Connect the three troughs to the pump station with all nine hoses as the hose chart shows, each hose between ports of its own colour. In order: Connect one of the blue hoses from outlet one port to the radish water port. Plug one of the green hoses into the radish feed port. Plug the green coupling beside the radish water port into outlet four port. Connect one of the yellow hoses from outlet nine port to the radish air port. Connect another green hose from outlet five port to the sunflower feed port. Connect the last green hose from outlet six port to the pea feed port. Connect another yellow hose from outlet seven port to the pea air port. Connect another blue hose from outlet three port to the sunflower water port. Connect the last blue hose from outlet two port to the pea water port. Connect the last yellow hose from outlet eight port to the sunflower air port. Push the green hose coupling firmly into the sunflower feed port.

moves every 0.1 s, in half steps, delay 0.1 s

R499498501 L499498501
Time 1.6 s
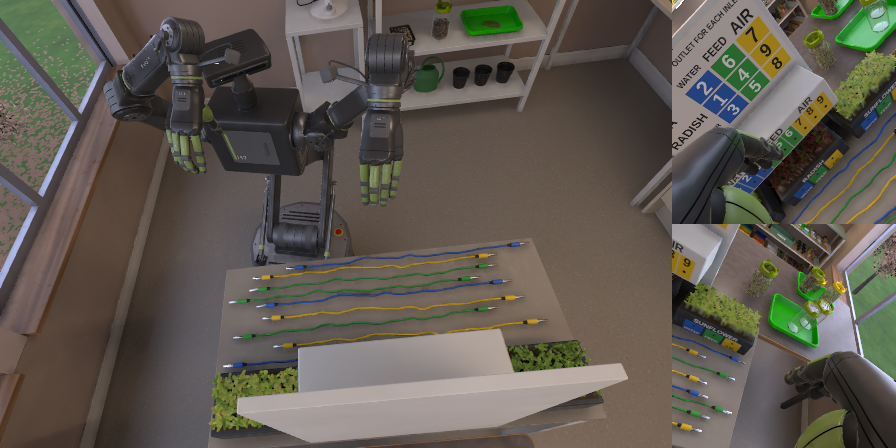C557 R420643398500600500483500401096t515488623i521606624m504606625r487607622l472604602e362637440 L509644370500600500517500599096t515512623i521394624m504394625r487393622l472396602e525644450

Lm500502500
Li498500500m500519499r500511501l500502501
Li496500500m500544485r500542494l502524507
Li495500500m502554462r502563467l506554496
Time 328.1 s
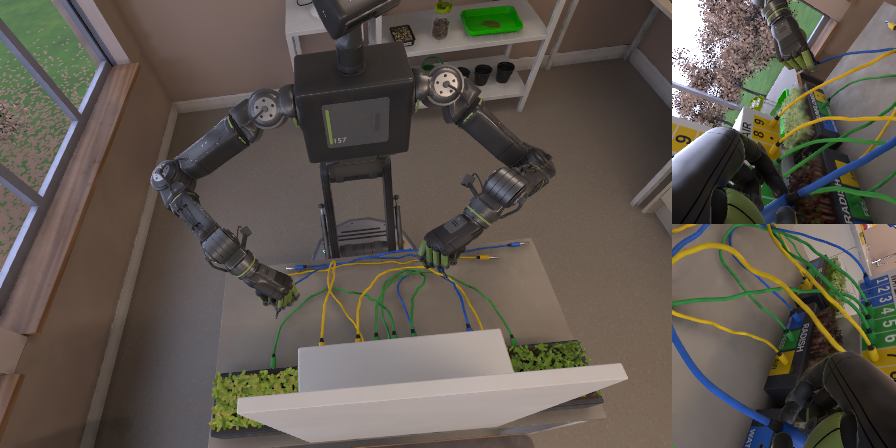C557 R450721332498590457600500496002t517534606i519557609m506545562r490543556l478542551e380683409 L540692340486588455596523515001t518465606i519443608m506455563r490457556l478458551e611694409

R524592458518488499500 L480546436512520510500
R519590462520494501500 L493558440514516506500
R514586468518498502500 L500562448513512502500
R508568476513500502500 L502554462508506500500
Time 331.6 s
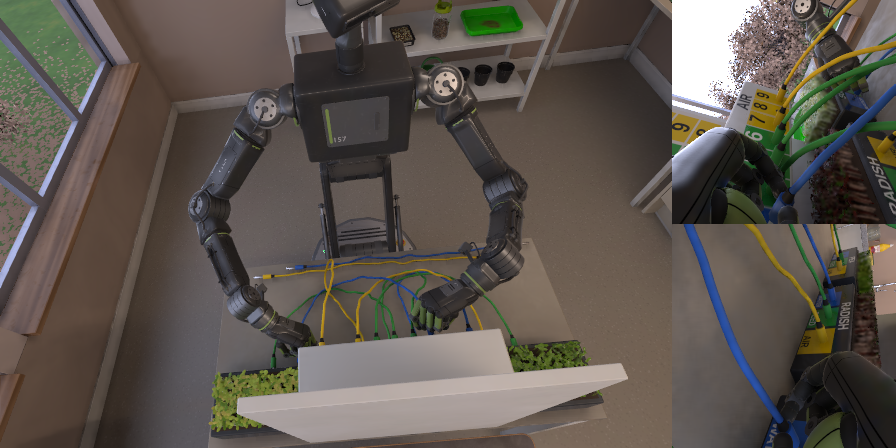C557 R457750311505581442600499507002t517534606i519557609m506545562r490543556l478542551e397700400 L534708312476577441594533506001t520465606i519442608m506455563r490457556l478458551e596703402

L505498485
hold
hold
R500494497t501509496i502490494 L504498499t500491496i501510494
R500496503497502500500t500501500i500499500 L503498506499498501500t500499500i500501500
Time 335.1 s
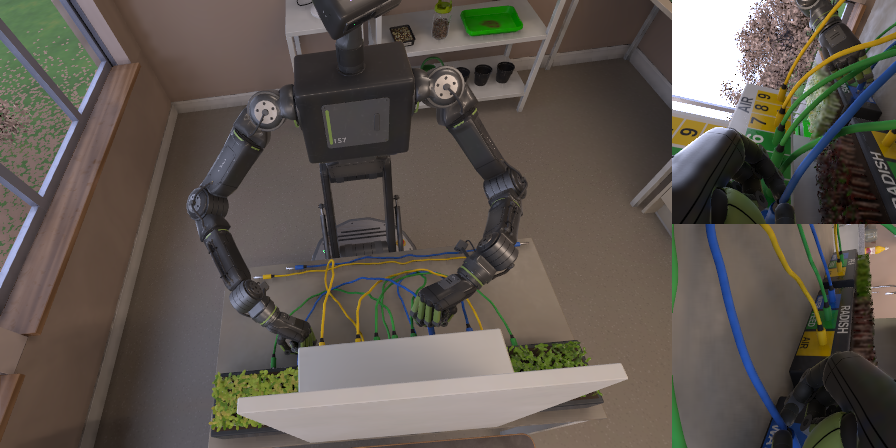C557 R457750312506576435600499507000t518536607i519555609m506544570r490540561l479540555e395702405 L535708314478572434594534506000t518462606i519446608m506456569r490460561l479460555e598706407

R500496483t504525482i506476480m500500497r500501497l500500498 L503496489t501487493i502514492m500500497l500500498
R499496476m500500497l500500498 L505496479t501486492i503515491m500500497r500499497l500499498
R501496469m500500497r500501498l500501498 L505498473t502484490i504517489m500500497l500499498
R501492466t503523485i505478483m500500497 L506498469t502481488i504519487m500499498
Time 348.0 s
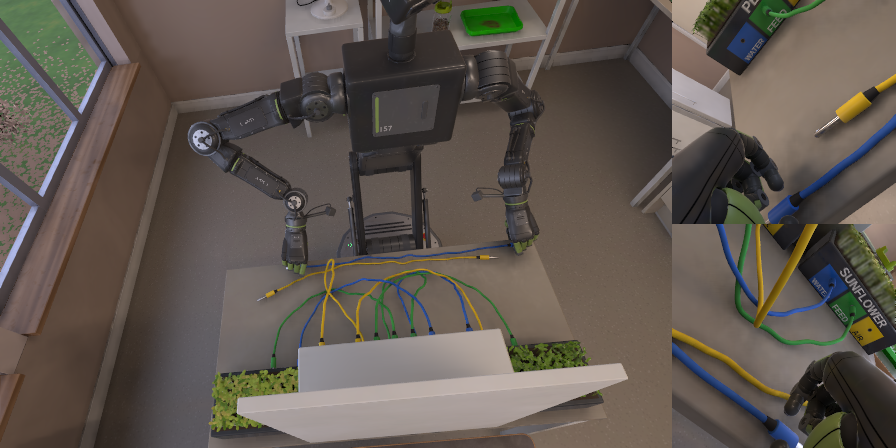C557 R452758381483598491506492401011t517528607i517566608m507543575r490540566l479539560e400674441 L615759392519598495495506600012t517472606i517434608m506456574r490460566l479461560e634710488

R500508500
hold
L501506499
Rt501498501
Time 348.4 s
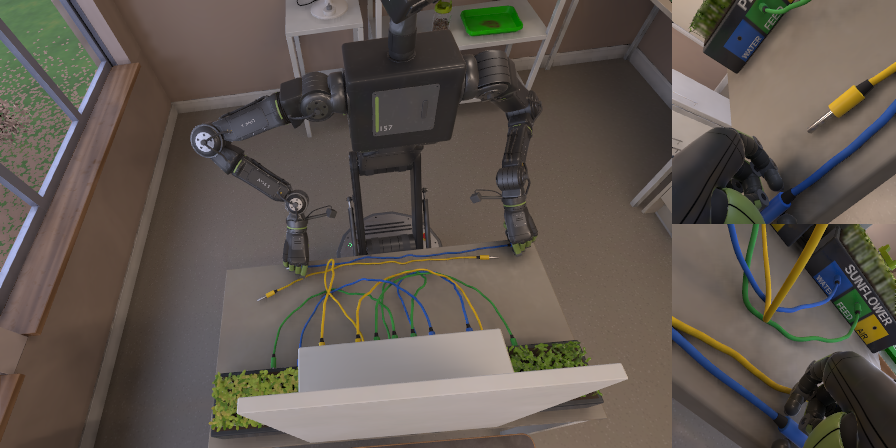C557 R453760381483598491506492401010t517529605i517566608m507543575r490540566l479539560e401675441 L615760392519598494495507600011t517471605i518434607m506456574r490460566l479461560e633711489

Rt501504501i501495500 Lt500497502i500505501
R499498499 L501500499
R500496497i501495500 L501496499t501496501i501505500
R500496497i500495500 L501496499i501506500
Rt500502500i500495500 Lt501498500i501506500
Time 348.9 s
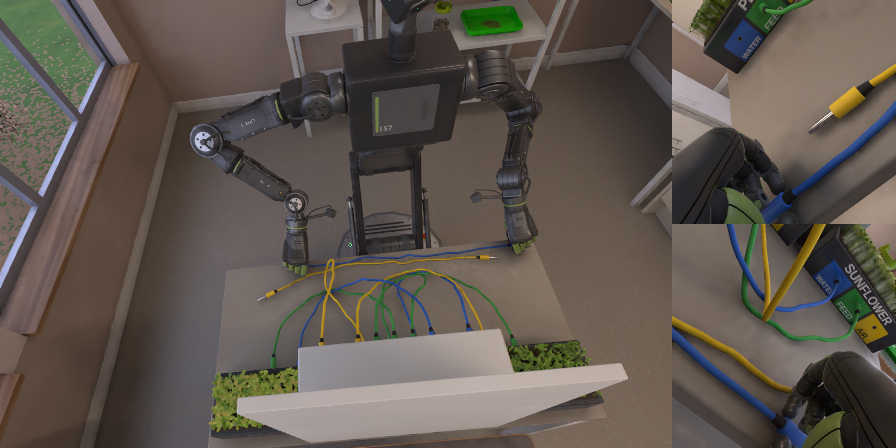C557 R452760381483598491506492400005t517532606i518561608m507543575r490540566l479539560e401675441 L614760392519598494495507600006t517469607i518439608m507456574r490460566l479461560e633711489

Rt500498500i500499500 Lt500498500i500503500
Rt500505497i501495497m500500498r500500499l500500499 Lt500496497i501505496m500500499r500500499l500500499
Rt501512493i502489492m500500497r500500497l500500497 Lt501489493i502511492m500500497r500500497l500500497
R501496499t502517490i503485489m500500497l501500497 L501498499t502483490i504516489
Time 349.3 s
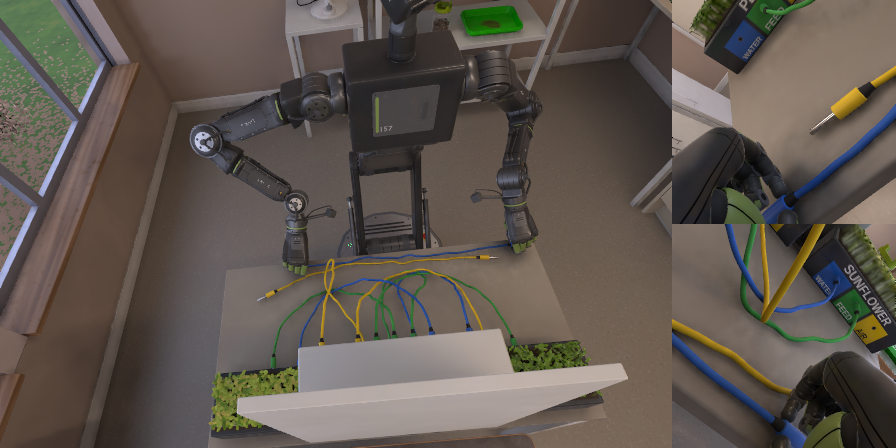C557 R452760381483598491506492401003t517532606i518558608m507543574r490540566l479539559e401675441 L614760391519598494495507600003t518467607i518442608m507456574r490460566l479461560e633711489

R501486499501500501500t502515492i503485491m500500497r500500497 L501488499t502485492i503515490m500500497r500500497l501500497
R501476499t502516492i503483490m500500497r500500497l501501498 L500476500501500499500t502483492i504517490m500500497r500500497
R504466499504500507500i503483490m500500497l501500498 L497466500506500494500m500500497r500500497l501499498
R506462500507500510500m500500497r500500497l500500498 L496462498507500490500m500500497r500500497l500500498
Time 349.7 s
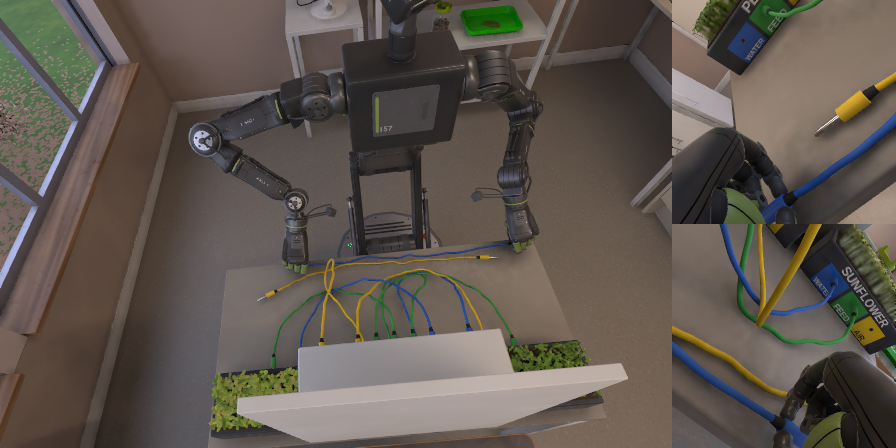C557 R452757381482598492507493400000t518535605i519557607m507543570r490540562l479539556e400673441 L614757392520598495495506600001t518465605i519443607m507456570r490460562l479461556e634710488

R504474499504500507500m500500497l500500498 L497476500
Rm500500497r500501497l500500498 Lt502483490i504517488m500500497r500499497l500500498
L500498500
Rm500501497r500501498l500501498 L500498500m500500497l500499498
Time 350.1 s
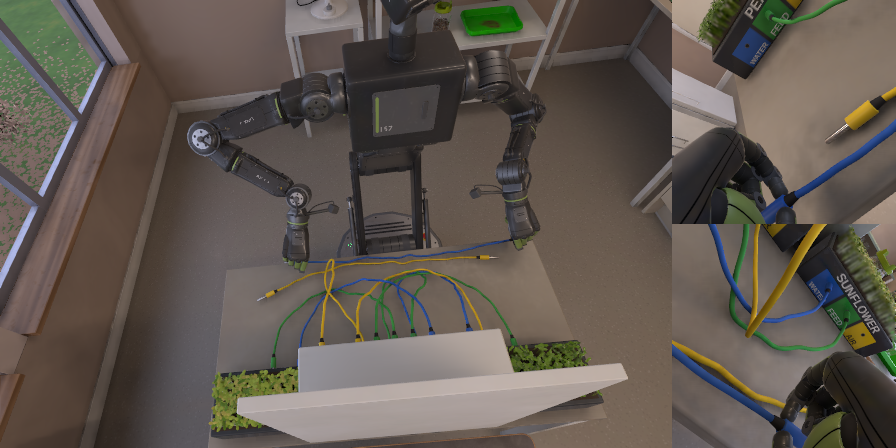C557 R453752381477597494507496400000t518535605i518557608m507543566r490540559l479540553e400672440 L614752392524597498495503600001t518465606i518443608m507456566r490460559l479461553e635711485

R501496501501500501500 L500496500503500500500
R503482500506494503500 L500482500507506499500t502484491m500499498r499499499l500499499
R504464499511486506500m500501499r499501499l500501499 L497466497510514496500
R507448496515480507500 L497450494514520495500
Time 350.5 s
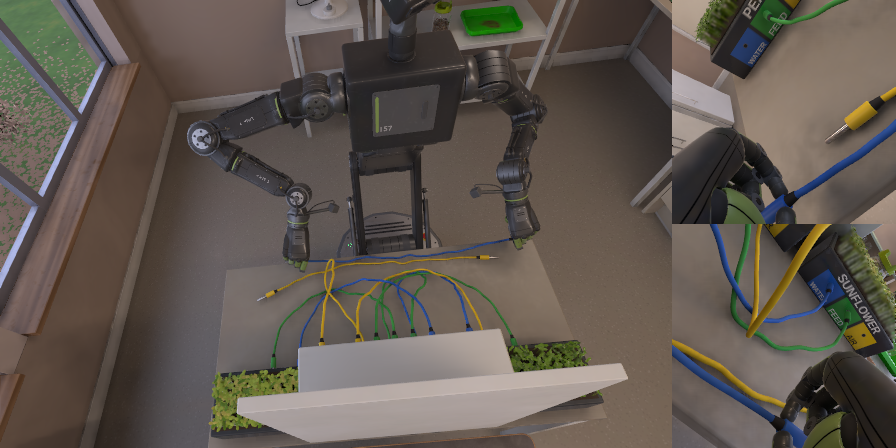C557 R453750381476597496509498400001t518535605i518557608m507544563r490541557l479541552e400672440 L614751392524597500496501600001t518465606i518443608m507456563r490459557l478459552e637710483

R510438493518476508500 L497442491519526493500r500498499l500499499
R513434488520472509500i504483488r500502499 L497438489517530492500
R513434485518470510500 L498440486516530493500
R517436483515468510500 L496442484516530493500
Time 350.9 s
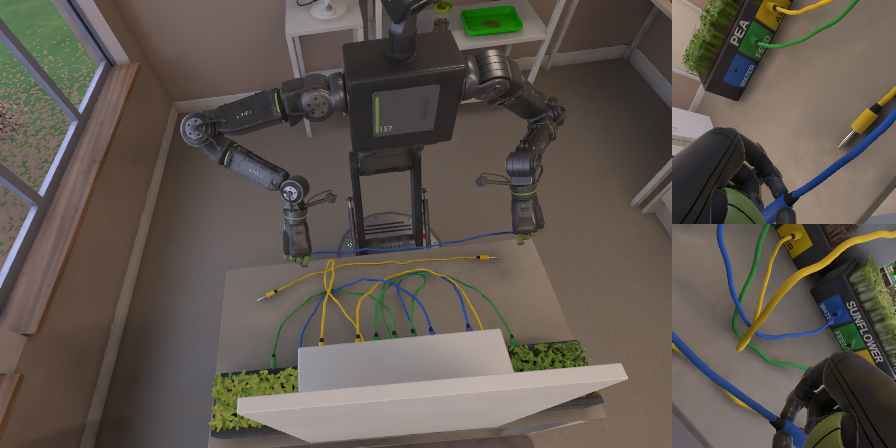C557 R455738380470595503526511404001t518535605i518557608m507545563r490542556l478541551e399665438 L613739390530595506515489598001t518465606i518443608m507455563r490457556l478458551e646705471

R519438485514468509500 L496444484513532493500
R523438486511466509500 L493446487510534493500
R527440488510466507500 L493450490507534493500
R534442490507466507500 L490454490504536496500
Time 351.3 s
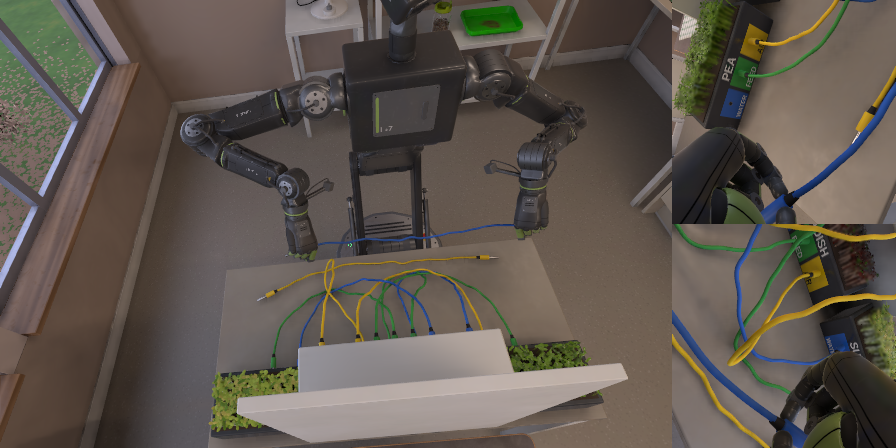C557 R459724377462592504547523415001t518535605i518557608m507545563r490543556l478541551e400666434 L612727387537593507537479591001t518465606i518443608m507455563r490457556l478458551e652699458

R541444488506464506500 L490458487503536497500
R553444486501464504500 L492464477499536499500
R561448480499464501500 L492470469496536501500
R567452472496464501500 L495478460493534504500
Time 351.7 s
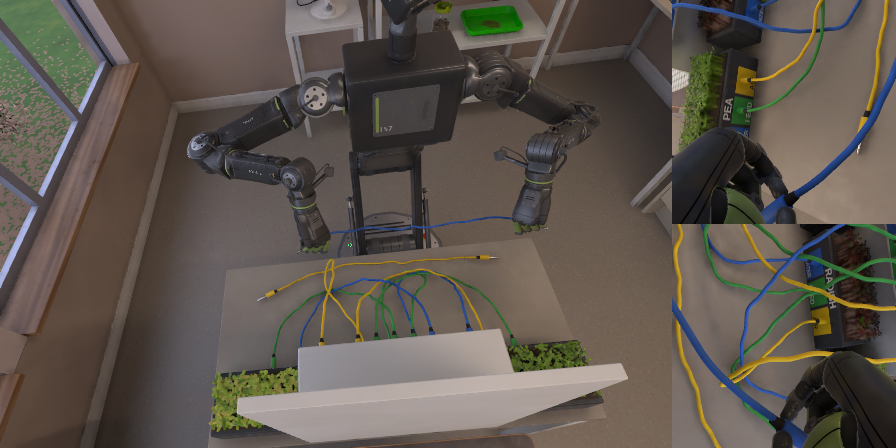C557 R467712373458591496567528431001t518535605i518557608m507545563r490543556l478541551e404674424 L611718383541591497559476577001t518465606i518443608m507455563r490457556l478458551e655694451

R572456462494464500500 L498484452490534504500
R578458457493466498500 L500488445489534505500
R580462454492466497500 L500492442486534508500
R583466451487466495500 L500496439484532509500
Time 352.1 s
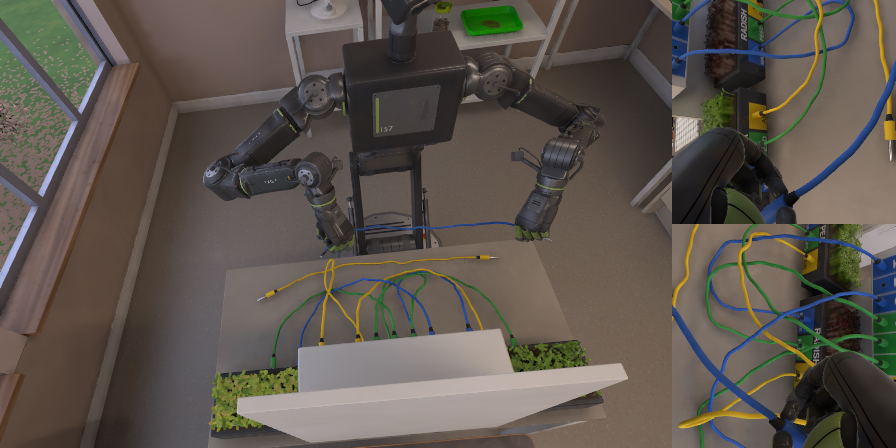C557 R483702365461590481583526450001t518535605i518557608m507545563r490543556l478541551e416681406 L610715372536591482578482560001t518465606i518443608m507455563r490457556l478458551e655693447

R585468450487468495500 L502500441484532509500
R586472451490470496500 L502504441487532510500
R588474450492470497500 L500510442488530508500
R590478453494470500500 L499516443490528507500
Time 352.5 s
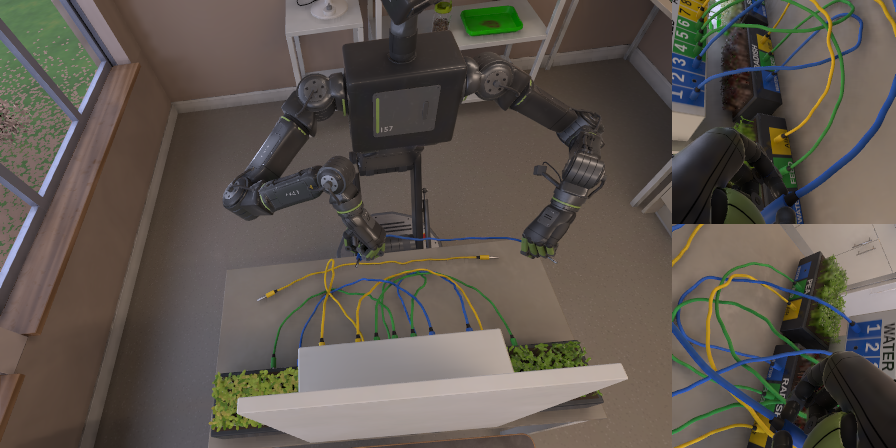C557 R502696353470589466593520470001t518535605i518557608m507545563r490543556l478541551e431683391 L610715358523591465591493541001t518465606i518443608m507455563r490457556l478458551e653695443

R592482457496472501500 L499522446493528507500
R594488460500474506500 L500530450497528506500
R594496460504476510500 L498540455501526504500
R592504457508476512500 L498556458506522503500
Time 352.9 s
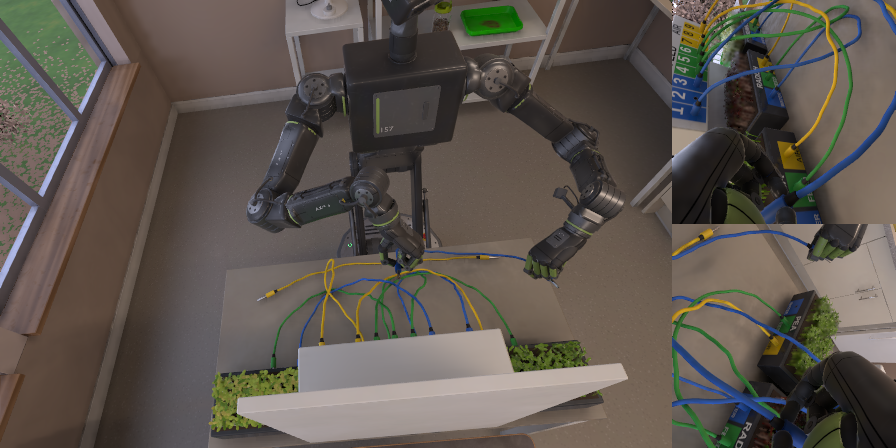C557 R523692343476588458597522490001t518535605i518557608m507545563r490543556l478541551e449680380 L610721345510590457598499522001t518465606i518443608m507455563r490457556l478458551e649699435

R583514454515476513500 L498568458510520502500
R554524449521478513500 L498576460513514502500
R525532445527482513500 L498578466514508500500
R503542448527486511500 L498582472514502498500
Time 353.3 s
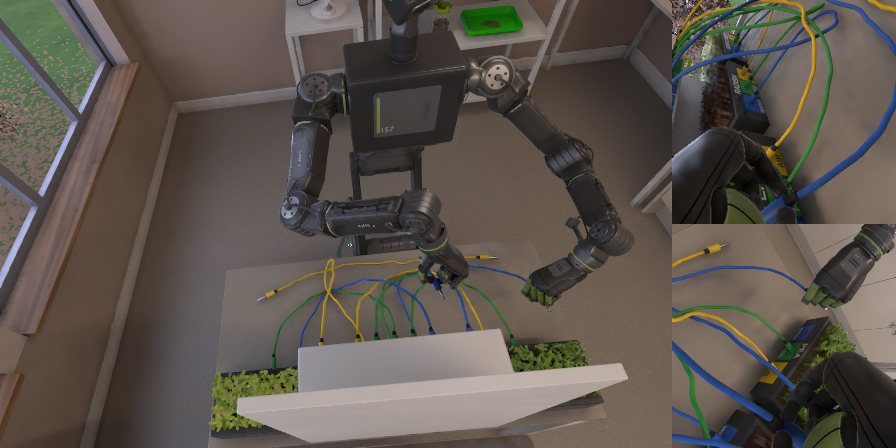C557 R541695332473589464594533510001t518535605i518557608m507545563r490543556l478541551e470674373 L610736335502593463600501507001t518465606i518443608m507455563r490457556l478458551e641702424

R494548453524488508500 L498580474513500499500
R492548466515492505500 L498566480508500500500
R495538480506496503500 L500546486
R496520493501500501500 L500522494
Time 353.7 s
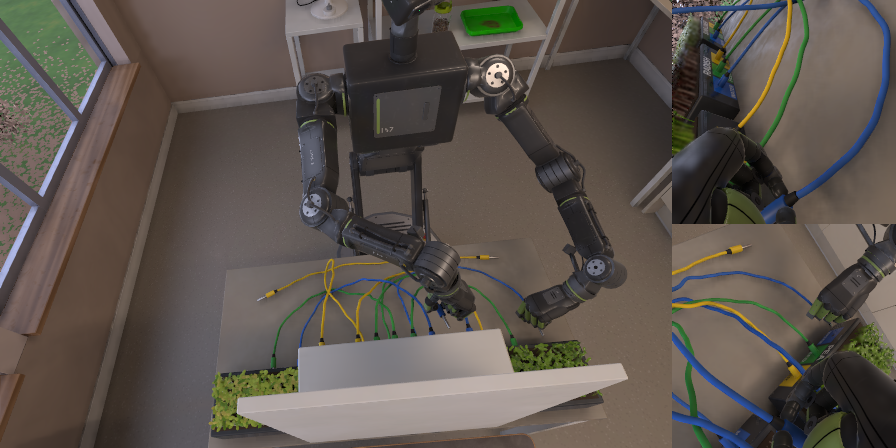C557 R541706322469592477590536525001t518535605i518557608m507545563r490543556l478541551e481670372 L610753330501596473600500506001t518465606i518443608m507455563r490457556l478458551e633703415

L499504501
hold
hold
hold
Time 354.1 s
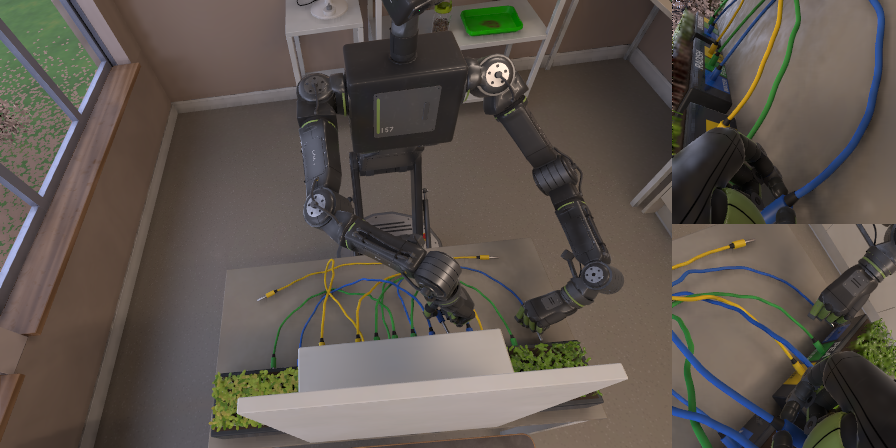C557 R541708321469592478590536525001t518535605i518557608m507545563r490543556l478541551e483671372 L610757329502596472600500506001t518465606i518443608m507455563r490457556l478458551e631704414

hold
R497498503 L497496503
R496498504t502515492i504483487 Lt501484492i504518487
L497496503
L497496503
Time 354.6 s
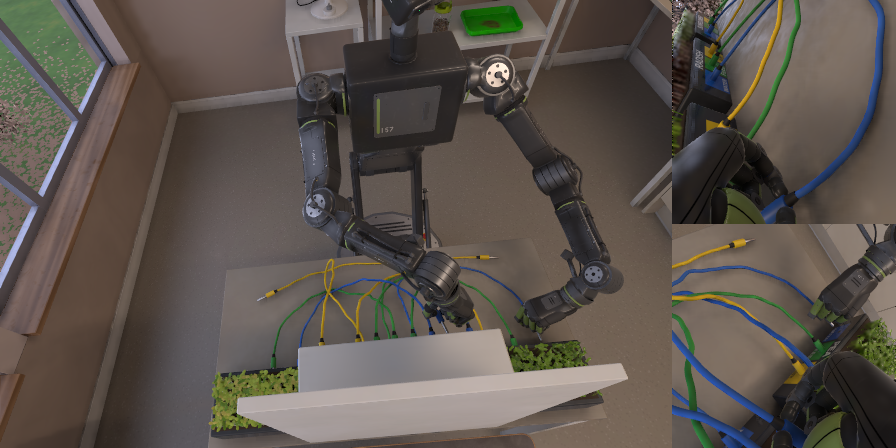C557 R541708321469592478590536525001t518535605i518557608m507545563r490543556l478541551e482671372 L610757329502596472600500506001t518465606i519443608m507455563r490457556l478458551e631704414

hold
hold
R497496497504490502500 L500494497
R497494491508482503500 L500490492
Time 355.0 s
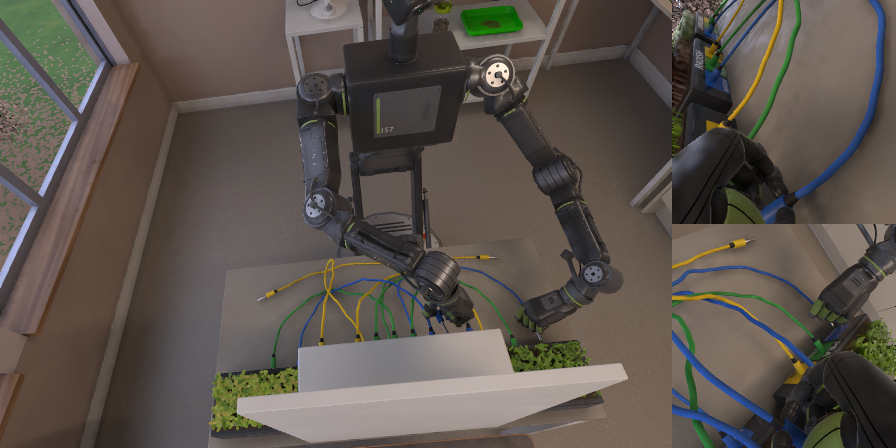C557 R541709321469592478589537526001t518535605i519557608m507545563r490543556l478541551e482671372 L610757329502596472600500506001t518465606i519443608m507455563r490457556l478458551e631704414

R500494489507486502500 L498490486
R502496487e527472499 L498494486
R500496489500500500500e520472498 L497494489
R497496491 L497496491
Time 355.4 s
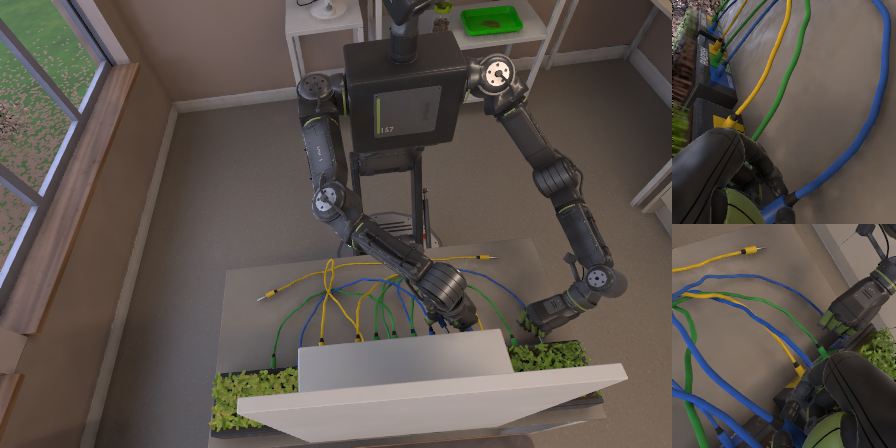C557 R542708318469593479587536534001t518535605i519557608m507545563r490543556l478541551e488666372 L610756325502596473600500506001t518465606i519443608m507455563r490457556l478458551e630702411

R499496493 L497494491
R500498494499500499500 L497494491499500499500
R500496497496502493500e489490497 L499492493487500498500
R500496500493504484500 L499490499476500498500
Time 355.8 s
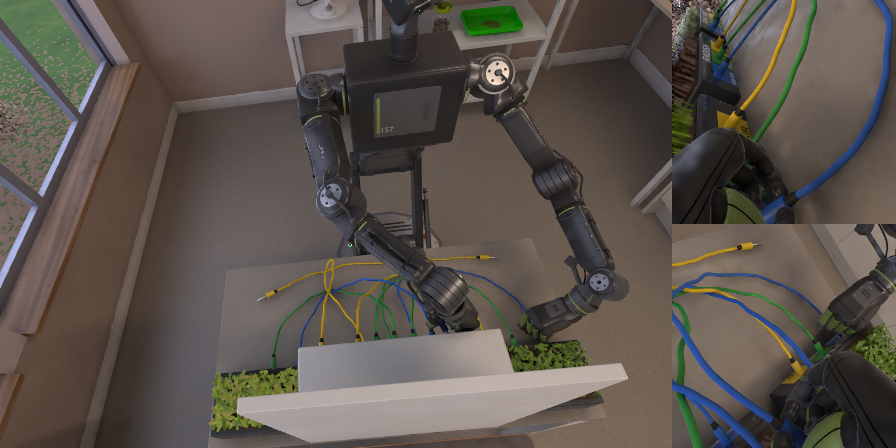C557 R542708315470593479587536534001t518535605i519557608m507545563r490543556l478541551e491663372 L610755323502596471600499506001t518465606i519443608m507455563r490457556l478458551e628701408

R498496504492504480500 L499486499470500498500
R500496506492504480500 L497484497470500498500
R500496503492504480500 L497486494469500499500
R501494501491504479500 L499492493472500499500
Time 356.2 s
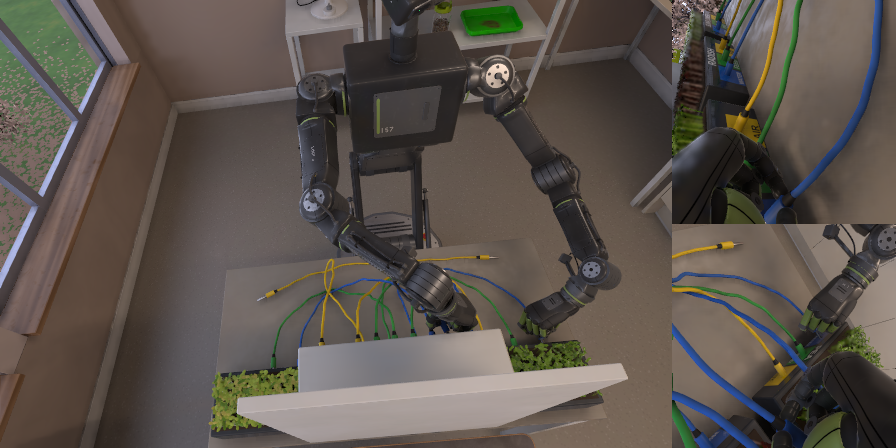C557 R543708315482595475592525529001t518535606i519557608m507545563r490543556l478541551e481666371 L610753322504588452600499506002t518466606i519443608m507455563r490457556l478458551e631706416

R501496501491506479500 L500492489480498499500
R501496501492506480500 L500492483
R501496499491506481500 L501494480497500500500
R501496499489506480500 L500496483
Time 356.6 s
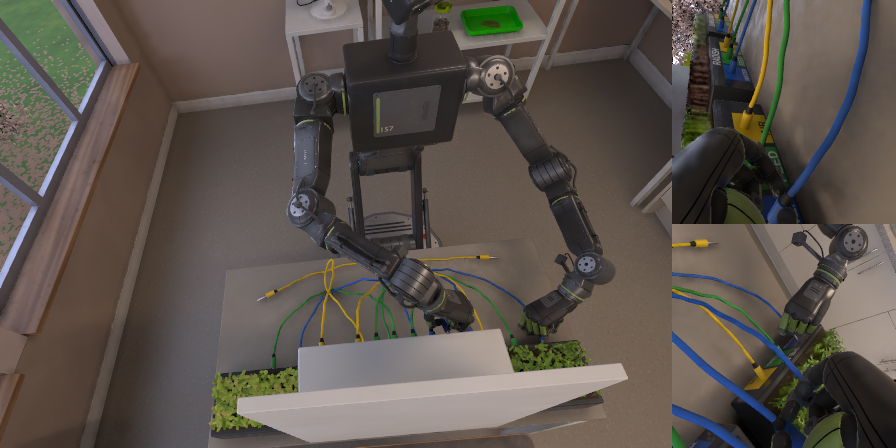C557 R544707315495595469596513524001t518535606i519557608m507545563r490543556l478541551e473672372 L610753320504582443600499506002t518466606i519443608m507455563r490457556l478458551e632708420

R503496500488506481500t502518490i504482489e473532512
R501498499488508481500 L500496492
R502498496482512481500
R500500494476516481500
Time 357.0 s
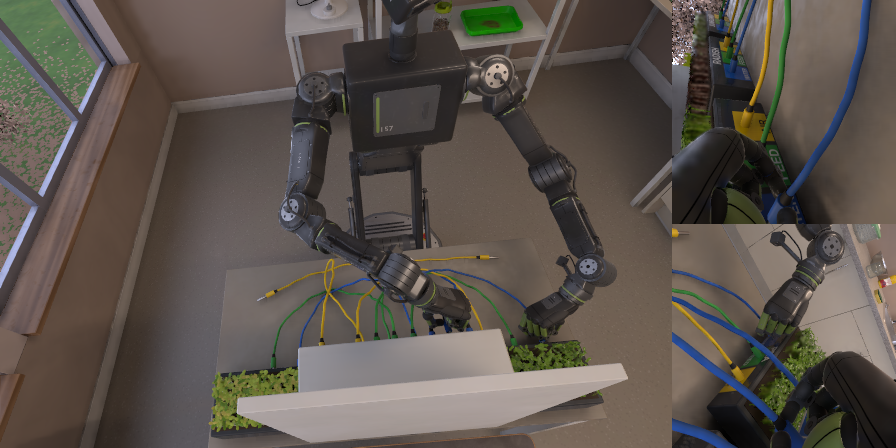C557 R546707315506592461598501518001t518535606i518557609m507545563r490543556l478541551e467679375 L610752319504582443600499506002t519466606i519443608m507455563r490457556l478458551e631708418

R499500493472516488500
R499500493472516494500
R497500489483510497500t502519489i504481487
R495500486493504498500
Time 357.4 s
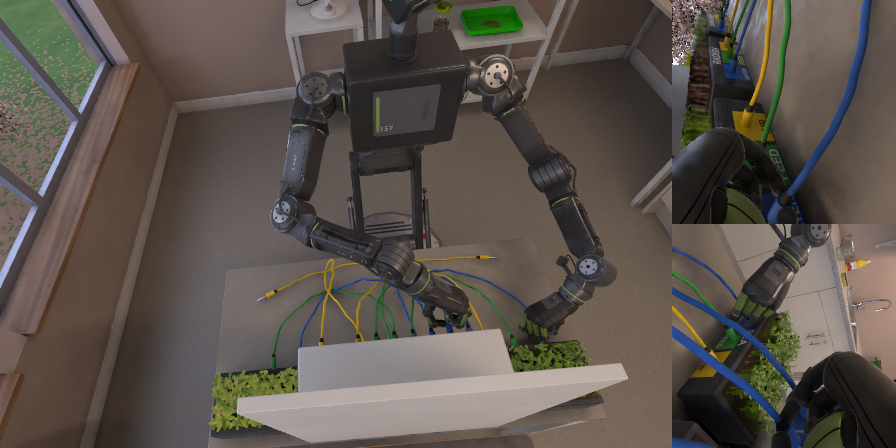C557 R547707314508582444600496507002t518534606i518557609m507545563r490543556l478541551e460685378 L610752319504582443600499506002t519466606i519443608m507455563r490457556l478458551e631708418

R493500481
R493502481
R492502483
hold
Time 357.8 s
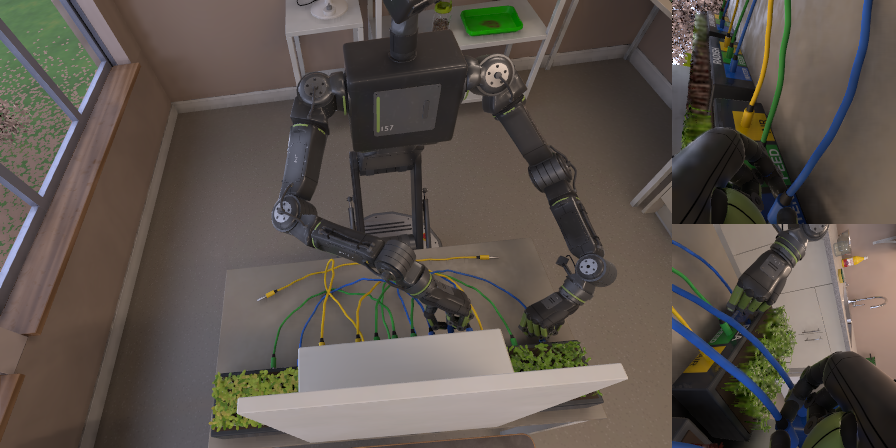C557 R547706312508582443600495507001t519535606i519558609m507545563r490543556l478541551e461685378 L610752319504582443600499506002t519466606i519443608m507455563r490457556l478458551e631708418

hold
R490502496t500517490i503483488m500500501r500499501l500500501 L500496497t500492497i501510494
R490502504t499509495i501491493m500499505r500498503l501498502 L500496503497498500500t499500500i500501500
R490502515t499499499i500502498m499498510r500499505l501498505 L500498517489498500500t500502500i500498500
R489502527t499495501i499505499m499500508r500499506l501498507 L499500528483500500500t500504500i500496500
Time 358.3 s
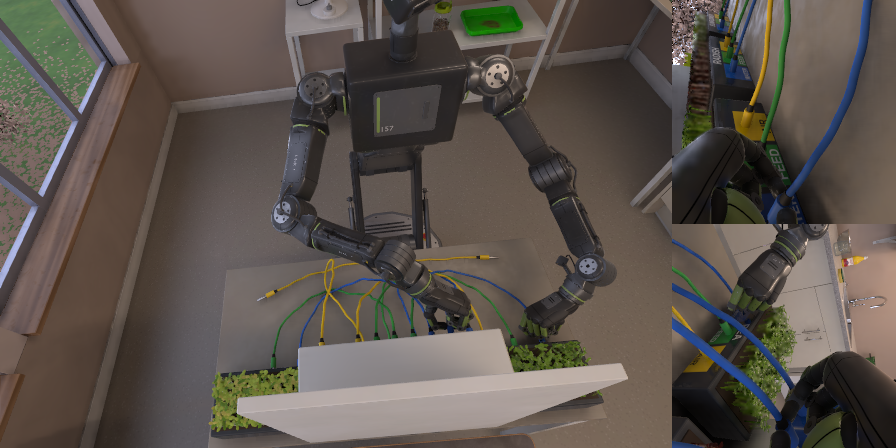C557 R547706312507581442600495506001t519535606i518558609m507545564r490542557l478541552e460685378 L610752319504582442600499506002t518466606i518442608m507455563r490457556l478458551e631708419

R492502527t500494501i500505499m500500503r500499504 L498500527487500498500t500506500i500493499m500501503r500501502l500501501
Rt500494501m500500502r500500502 Lm500501507r500504504l501502505
R497500506i500501500m500500502r500500502l500500502 L498498504500500500500t500501500m500502507r500501505l500501504
Rt501497500m500500502r500500502 Li499499500m500500506r500501503l501502504
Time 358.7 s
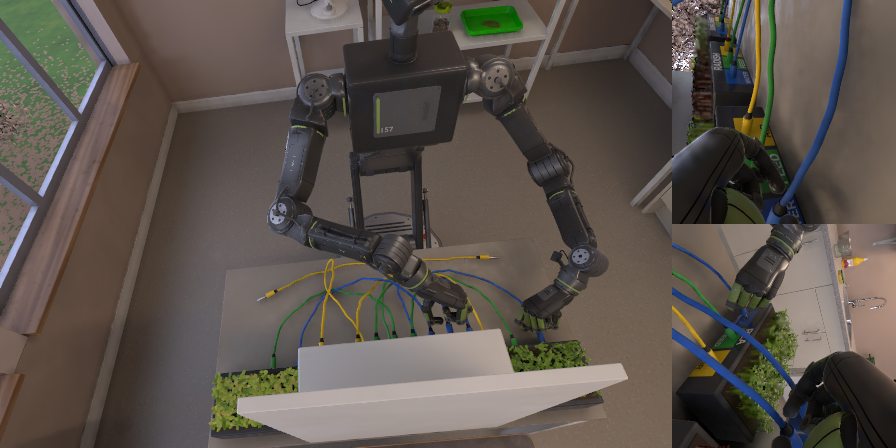C557 R546706316507581442600495506008t517531606i518564608m506544572r490541563l479539558e457686379 L610752323505576435600499506011t518472606i518436608m507456566r490459558l478459552e633711427

Rr500500502 Lm500500505r500500502l501501504
Rm500500501r500499501 Lr500500502l501501504
Rt501502501i500495500r500499501 Lt500495500i501505500r500500505l500500503
Rt501503501
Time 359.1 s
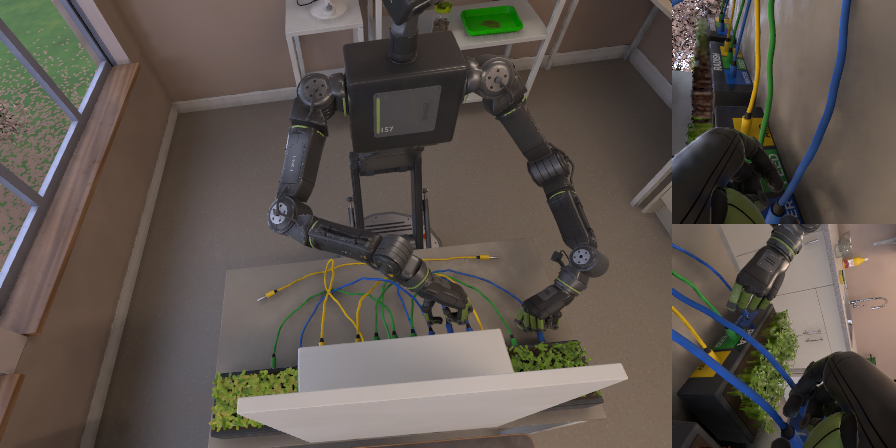C557 R546707316507581442600496507009t517530606i518564608m506544574r490541565l479539560e458686379 L610752323504577436600500506011t518472606i517435608m507457573r490459562l479461558e633711426

Rt501503500i501495500 Li500505500
Rt501503500i501495500 Li500505500
Rt501503500i501495500 Lt499499500i500505500
Rt501503500i500500499 Lt500498500i501505500
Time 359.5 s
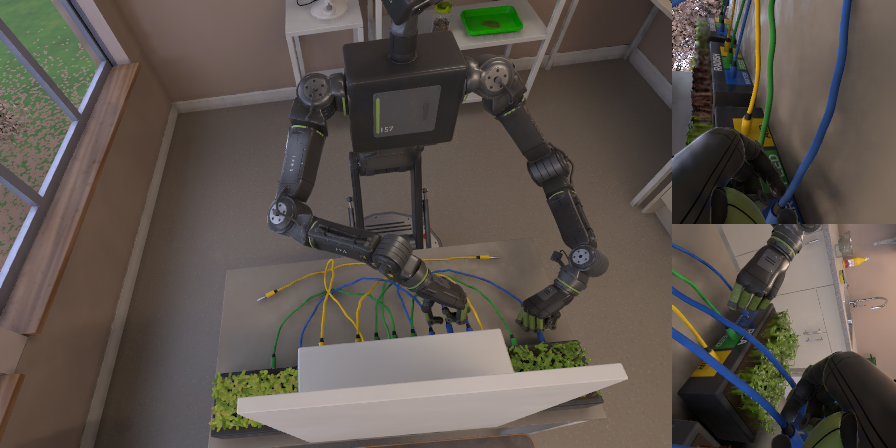C557 R546707316507581442600496506003t517533607i519558608m506544574r490540566l479539560e458686379 L610752323504577436600499506003t518467606i518441608m507457574r490460566l478461559e633711426

Rt501504499 Lt500497500i501505500
R497498500t500504499 Lt500497500i500501500
Lt500501500i500501499
R499498501t500503500 Lt501492495i502510494m500500499r500500499l501500499
